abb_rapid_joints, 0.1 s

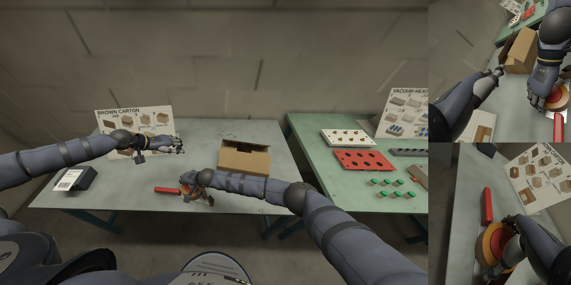R joints 52 1 -95 74 40 -41 24, 437 182 818, 0 0 -100, 45 89 0, 96, tips 16 -23 118, 21 111 121, 4 100 125, -13 98 122, -28 97 106. L joints 59 74 -80 109 89 -28 -19, 505 270 985, 12 -12 -98, -69 70 -17, 0, tips 64 -96 80, 23 -80 105, 4 -84 111, -14 -78 106, -31 -69 91. Torso joints 802. Base. Head 9 47. Camera 129 13 1513, 67 11 -73, 16 -99 0
T_ROB_R: MoveAbsJ [52.5,0.5,-94.9,73.5,39.5,-40.9,24.3], vmax, fine, tool0;
T_ROB_R: g_MoveTo 96.0;
T_ROB_R: Set_thumb [15.8,-22.5,118.0];
T_ROB_R: Set_index [21.0,111.0,121.1];
T_ROB_R: Set_middle [4.0,100.5,125.1];
T_ROB_R: Set_ring [-12.6,98.3,121.7];
T_ROB_R: Set_little [-27.5,97.4,105.9];
T_ROB_L: MoveAbsJ [59.1,73.8,-79.8,108.6,89.5,-28.3,-18.7], vmax, fine, tool0;
T_ROB_L: g_MoveTo 0.0;
T_ROB_L: Set_thumb [64.3,-95.6,79.6];
T_ROB_L: Set_index [22.9,-80.3,104.9];
T_ROB_L: Set_middle [4.4,-84.3,111.4];
T_ROB_L: Set_ring [-13.6,-78.3,105.9];
T_ROB_L: Set_little [-31.2,-68.9,91.0];
Set_torso [801.8];
Set_base [0.0,0.0,0.0];
Set_head [9.1,47.0];

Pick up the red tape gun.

T_ROB_R: MoveAbsJ [52.4,0.5,-94.9,73.3,39.6,-40.9,24.3], vmax, fine, tool0;
T_ROB_R: g_MoveTo 79.5;
T_ROB_R: Set_thumb [15.7,11.1,125.3];
T_ROB_R: Set_index [20.5,93.9,126.9];
T_ROB_R: Set_middle [4.0,97.1,126.1];
T_ROB_R: Set_ring [-12.6,100.6,121.7];
T_ROB_R: Set_little [-27.9,99.7,104.5];
T_ROB_L: MoveAbsJ [59.1,73.8,-79.8,108.5,89.6,-28.3,-18.9], vmax, fine, tool0;
T_ROB_L: Set_thumb [64.2,-95.7,79.5];
T_ROB_L: Set_index [23.0,-80.8,105.1];
T_ROB_L: Set_middle [4.4,-84.2,111.3];
T_ROB_L: Set_ring [-13.6,-78.2,105.8];
T_ROB_L: Set_little [-31.2,-68.8,90.9];
